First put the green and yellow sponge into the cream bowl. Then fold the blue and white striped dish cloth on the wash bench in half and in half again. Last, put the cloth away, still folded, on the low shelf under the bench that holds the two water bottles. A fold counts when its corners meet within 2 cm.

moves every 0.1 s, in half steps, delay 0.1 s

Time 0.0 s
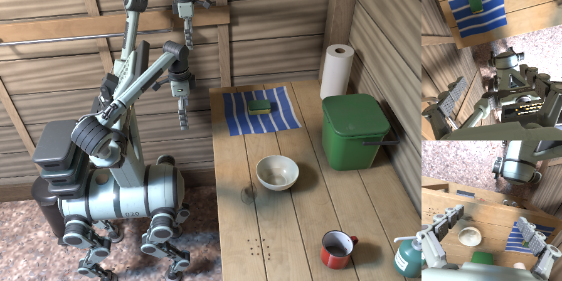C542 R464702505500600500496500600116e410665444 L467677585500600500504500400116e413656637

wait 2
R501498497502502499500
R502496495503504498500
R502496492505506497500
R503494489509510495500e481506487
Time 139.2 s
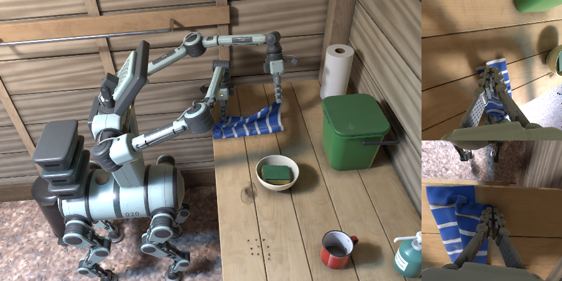C542 R495767585500600500513500599002e476703502 L552746581509592462506461408002e468706631

hold
hold
R497480490498498501500 L501494493
R494456481498494501500 L501486486
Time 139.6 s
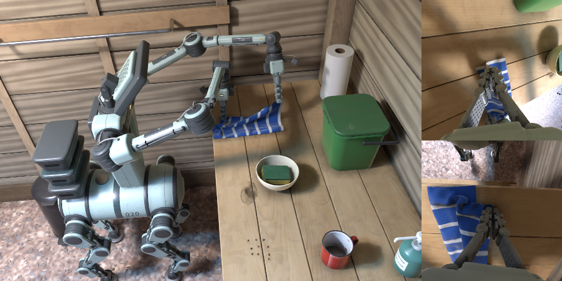C542 R495767584499600499513501599002e476703502 L552746581509592462507461408002e468706631

R494438473497494499500 L502480478
R493434467496494500500e484462479 L502478476499498498500
R493434463497494502500 L504478475
R493436458498494501500 L503476473499498498500
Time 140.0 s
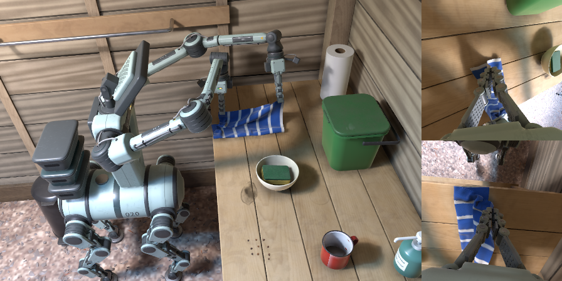C542 R493751577499600497508503600002e473695496 L553740575510592461507461408002e469704625

R492440454497494499500 L501474469502498499500
R490442450496494500500 L503474469502498499500
R491442448497494502500 L503476469
R495448446497494502500 L504478466499498498500
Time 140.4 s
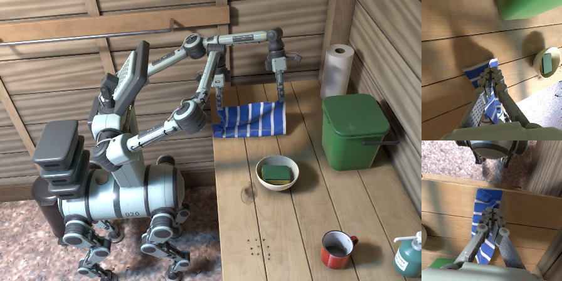C542 R491739567500600496504504600002e470691489 L553735569511592462508461408002e469702620

R495454441496494500500e481480458 L504478459
R493464435496494500500e473472451 L505480451501498497500
R497478429e468474442 L504490442501496497500
R499496425497496499500e475490439 L506500437
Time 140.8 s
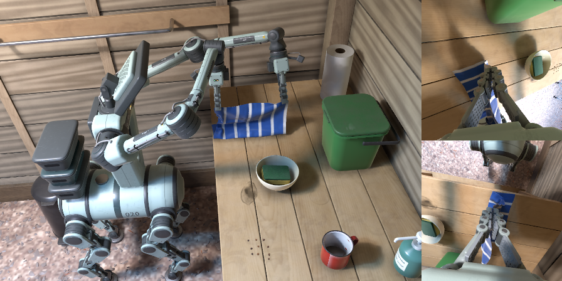C542 R490730553500600494499506600002e465686479 L554731559512592463509461408002e470700610

R500512427496494500500e484508438 L507512439501498497500
R501522428e489518440 L507520443
R501526440498498501500e491520448 L506522453499498498500
R502524455498498501500e492516461 L505520463
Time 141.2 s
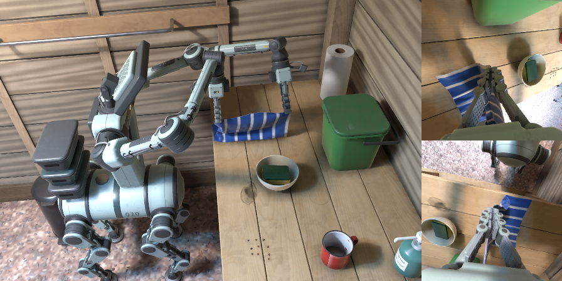C542 R490734535500600492496508600002e460688462 L556734545514592463510462408002e471702597

R501512477 L503512480
R499502494
hold
hold
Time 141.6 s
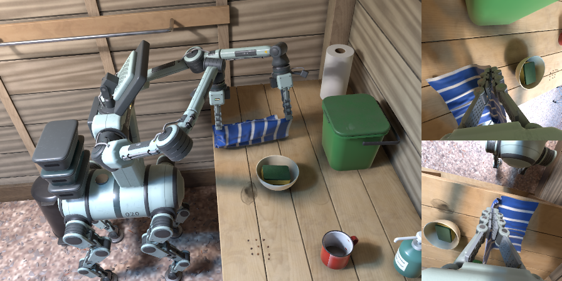C542 R490735532500600491496509600002e460689459 L556736542514592463510461408002e471703595

hold
R500500500
hold
hold
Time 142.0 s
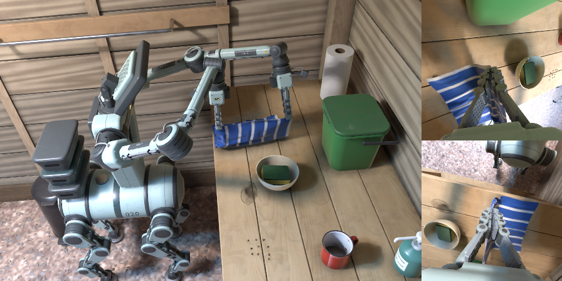C542 R490735532500600491496509600002e460689459 L556736542514592463510461408002e471703595

R499500503 L501500502
R498502513492498498500 L500502512498500501500
R496504525482496496500e503470551 L498504524495500503500
R494508538475494496500e498452574 L495508537491500505500
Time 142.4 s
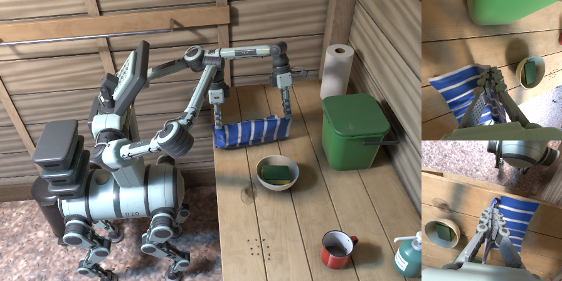C542 R490736534501599487495513599002e460688462 L556736544514592462511461409002e471703597

R493514545474494494500e496450587 L494514542491502505500
R493526550482498496500e497464580 L491524549493502504500
R494536554493500499500e507488565 L489536554
R495542556496500500500e516504557 L491544558497502502500e492512576
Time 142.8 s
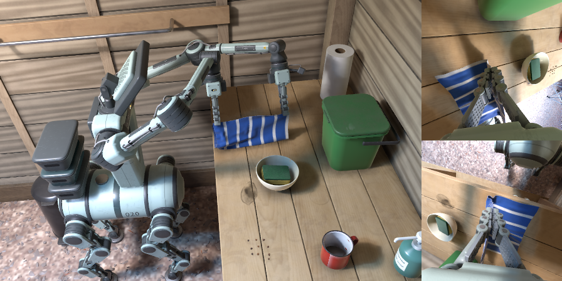C542 R488741546504596471493529595002e461679483 L554742556511590457511456411002e471705616

R495544553e518512556 L492544555495502503500e492514567
R495542549497500499500 L491542549
R494538542 L492538543498502501500
R493538541498500501500 L493536541498502501500
